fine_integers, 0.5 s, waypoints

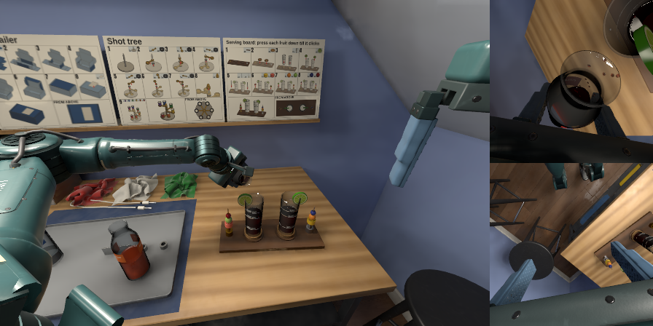R 338 -101 406, 0 0 -100, 0 100 0, 110. L 565 275 182, 69 -6 -72, -67 32 -67, 57. Base. Head 26 29. Camera 112 40 511, 79 38 -48, 43 -90 0
33773,-10077,40602,11,31412,23,11000,56455,27546,18167,-14217,20347,-6390,5682,0,0,0,4497,4993

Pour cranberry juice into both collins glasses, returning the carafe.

33746,-10090,40599,11,31415,35,11000,58182,25256,18129,-12681,19646,-5887,4578,2,-3,0,4494,4992
